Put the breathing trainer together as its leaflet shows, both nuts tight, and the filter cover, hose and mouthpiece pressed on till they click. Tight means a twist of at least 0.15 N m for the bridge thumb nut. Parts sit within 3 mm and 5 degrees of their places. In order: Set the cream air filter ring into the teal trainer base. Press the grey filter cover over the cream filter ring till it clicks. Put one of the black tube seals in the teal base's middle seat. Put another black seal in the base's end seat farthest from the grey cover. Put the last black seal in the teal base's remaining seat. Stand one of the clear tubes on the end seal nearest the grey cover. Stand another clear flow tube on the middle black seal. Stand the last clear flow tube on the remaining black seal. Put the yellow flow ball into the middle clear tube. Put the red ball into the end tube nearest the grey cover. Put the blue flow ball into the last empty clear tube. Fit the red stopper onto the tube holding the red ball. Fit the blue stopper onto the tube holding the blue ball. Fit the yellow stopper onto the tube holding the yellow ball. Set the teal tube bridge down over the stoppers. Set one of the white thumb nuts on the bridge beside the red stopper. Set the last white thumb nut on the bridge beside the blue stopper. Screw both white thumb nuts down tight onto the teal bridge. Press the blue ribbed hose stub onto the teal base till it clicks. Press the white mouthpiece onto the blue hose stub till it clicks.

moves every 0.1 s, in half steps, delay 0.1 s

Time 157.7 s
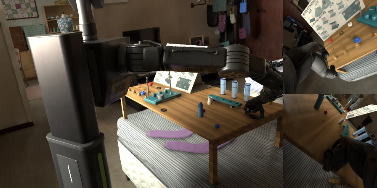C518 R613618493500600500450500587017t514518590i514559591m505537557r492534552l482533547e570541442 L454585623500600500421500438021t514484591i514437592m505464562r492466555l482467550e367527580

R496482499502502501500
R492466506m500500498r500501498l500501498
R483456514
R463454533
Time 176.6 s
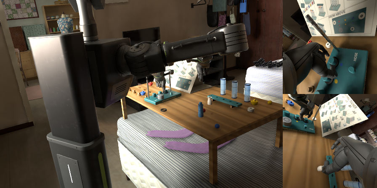C518 R566585548499600500508500600027t513512591i513566592m505536562r492534556l482533550e571524451 L523609596510599499490500401022t514485591i514438591m505463558r492465551l482466546e446538580

R435522487499450504500e502506507 L392448540501532504500m500500503l500501502e383444548
R437522487499450504500e501510511 L375452546501540504500r500500502e360446547
R439522488499450504500e502512513 L366454549500544506500l500500502e347452537
R441522488499448504500e503512518 L364456549500548506500e338454524
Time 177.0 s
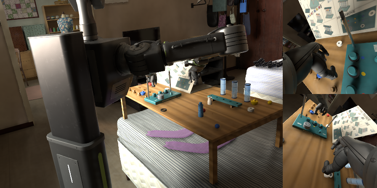C518 R557589546498600500485500599027t513512591i513566592m505536562r492534556l482533550e571525452 L510602601508600499476501403024t513486591i513436591m505463562r492466555l482467549e430530587

R443522489499448504500e502512520 L362456548500550506500
R443522489499448504500e503514526 L362456548502550507500
R445522489499448504500e503512526 L362456550502550507500
R445522488499450504500 L362456550503550505500
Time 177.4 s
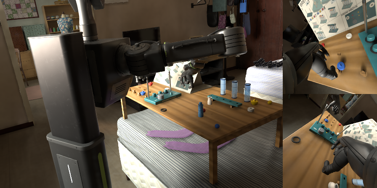C518 R547593544496600498456500590027t513512591i513566592m505536562r492534556l482533550e572527454 L486595610504600498449500414024t513486590i513436591m505463562r492466556l482467550e405523590

R445522488499450504500 L366458549503546505500e354496466
R445522488499450504500 L376462544503542503500e367512462
R445520489497448503500 L390466540503536503500
R445522489497448503500 L409472533503528503500
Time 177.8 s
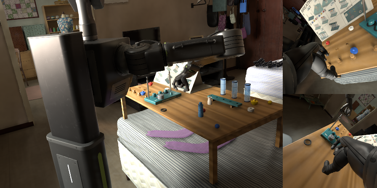C518 R539596542495600496433500575027t513512591i513566592m505536562r492534556l482533550e572529459 L466589618501600499430500429024t513486590i513436591m505463562r492466556l482467550e381521586

R445522489497448503500 L427476526501520502500
R443524487497450503500 L447484517501514502500
R441524486497450503500 L465488512
R440528486498450501500 L479492506
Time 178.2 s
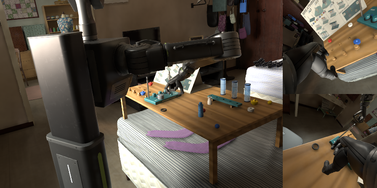C518 R531600541496600493416500554027t513512591i513566592m505536562r492534556l482533550e572532465 L455586622500600500423500437024t513486590i513436591m505463562r492466556l482467550e369523581

R440530486498450501500 L489496501500502500500
R443530489498454501500e488516559
R447530488498460501500e488514553 L499498498
R455530489498470501500e488514547
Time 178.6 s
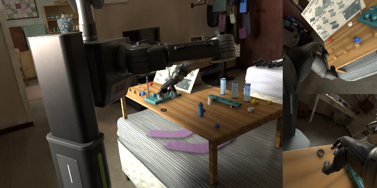C518 R522605539497600490405500530027t513512591i513566592m505536562r492534556l482533550e571535473 L453585623500600500422500438024t513486590i513436591m505463562r492466556l482467550e367524580

R463528491499480502500e489516536
R475524492
R485518495500494500500
R493512496
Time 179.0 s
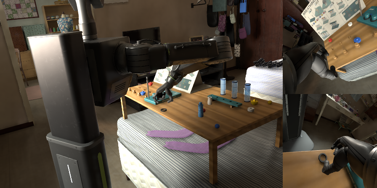C518 R516609538497599489402500519027t513512591i513566592m505536562r492534556l482533550e569537479 L453585623500600500422500438024t513486590i513436591m505463562r492466556l482467550e368523580

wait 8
R501500498 L501500496
hold
R501500496
L501498498
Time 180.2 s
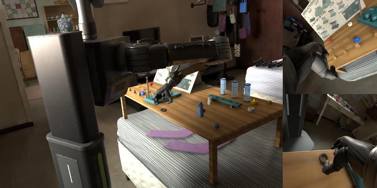C518 R516610538498599489402500518027t513512591i513566592m505536562r492534556l482533550e569538480 L454585623500600500422500438024t513486590i513436591m505463562r492466556l482467550e368523580

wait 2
L501498498
R501500498
R501504498
R501508498
R501512498
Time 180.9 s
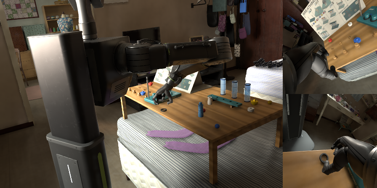C518 R516610538498599489402500518027t513512591i513566592m505536562r492534556l482533550e569538480 L454585623500600500422500438024t513486590i513436591m505463562r492466556l482467550e368523580

R501514496
R501514496
R501514496
R501514496
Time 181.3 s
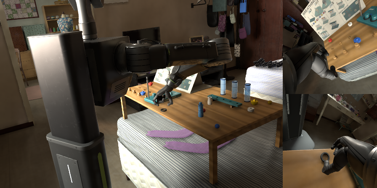C518 R516613538498599489402500519027t513512591i513566592m505536562r492534556l482533550e569539480 L454585623500600500422500438024t513486590i513436591m505463562r492466556l482467550e368523580

R501514496
R501514496
R499514496
R499516498
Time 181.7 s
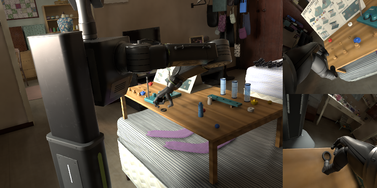C518 R516615537498599489402500518027t513512591i513566592m505536562r492534556l482533550e569540480 L454585623500600500422500438024t513486590i513436591m505463562r492466556l482467550e368523580

R499516498
R501516498
R501516498
R501514498
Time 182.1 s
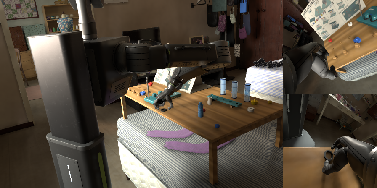C518 R516617537498599489402500518027t513512591i513566592m505536562r492534556l482533550e568542480 L454585623500600500422500438024t513486590i513436591m505463562r492466556l482467550e368523580

R501514498
R501498498
hold
hold
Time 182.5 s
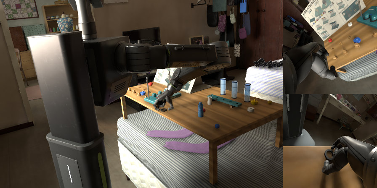C518 R516619537498599489402500518027t513512590i513567591m505536562r492534556l482533550e568542480 L454585623500600500422500438024t513486590i513436591m505463562r492466556l482467550e368523580

hold
hold
R499500498
Rt500502500i500498500
Rt500505500i500495500
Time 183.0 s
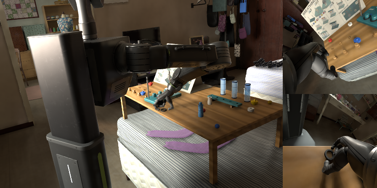C518 R516618537498599489402500518027t513512591i513567592m505536562r492534556l482533550e568542480 L454585623500600500422500438024t513486590i513436591m505463562r492466556l482467550e368523580

hold
Ri501495500
Ri501495500
Ri501495500
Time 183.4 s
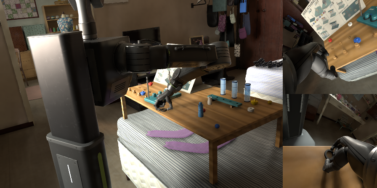C518 R516619537498599489402500518019t513517591i514561592m505536562r492534556l482533550e568542480 L454585623500600500422500438024t513486590i513436591m505463562r492466556l482467550e368523580

Rt501502500i501495500
Rt500500499i500499499
Rt500503499i500497498m500500498r500500498l500500498
Rm500500497l501500498
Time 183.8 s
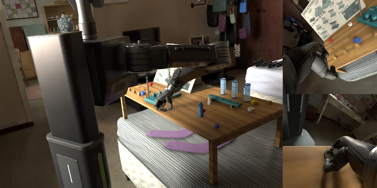C518 R516619537498599489402500518018t514517590i514558592m505536562r492534556l482533550e568542480 L454585623500600500422500438024t513486590i513436591m505463562r492466556l482467550e368523580

Rt500505499i500495499r500500497l501500498
Ri501494499m500500497l501500498
Rr500500498
Rm500500497r500500498l500500498
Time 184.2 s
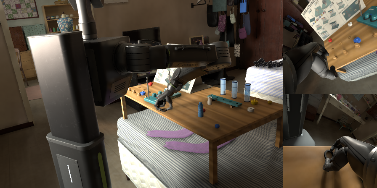C518 R516618537498599489402500518016t514518591i514558592m505536559r492534553l483533548e568542480 L454585623500600500422500438024t513486590i513436591m505463562r492466556l482467550e368523580

Rr500500498l500500498
hold
Rm500500498r500500498l500501498
hold
R499494498
R499484498502500501500m500501499r500501499l500501499
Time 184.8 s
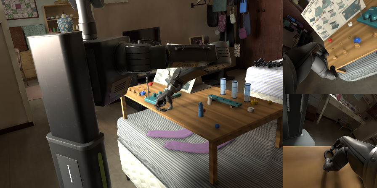C518 R516618537498599489402500518016t514518591i514558592m505537555r492534549l482534544e568542480 L454585623500600500422500438024t513486590i513436591m505463562r492466556l482467550e368523580

R500468500
R501452504
R501438517500502500500
R504430535t500503499r500501499
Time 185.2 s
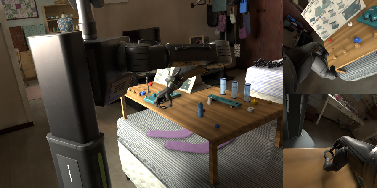C518 R516615538498599490402500519017t514519591i514558592m505537554r492534548l482535543e569541479 L454585623500600500422500438024t513486590i513436591m505463562r492466556l482467550e368523580

R507432565500504500500e487472542
R510442591500504500500e476478564 Le502498501
R513458615500506500500e466490586
R512474627500506500500e456502597 Le502506501
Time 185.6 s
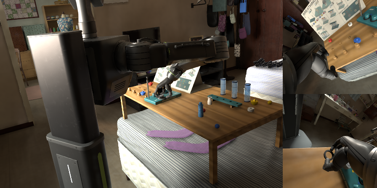C518 R517605546498599490402500520017t514519591i514558592m505538554r492535548l482535543e568537484 L454585623500600500422500438024t513486590i513436591m505463562r492466556l482467550e368522580

R504482633500508500500e445508605
R492488629e435512604
R470488614502506499500e433510597 Le502502501
R450492596502506499500e435510583
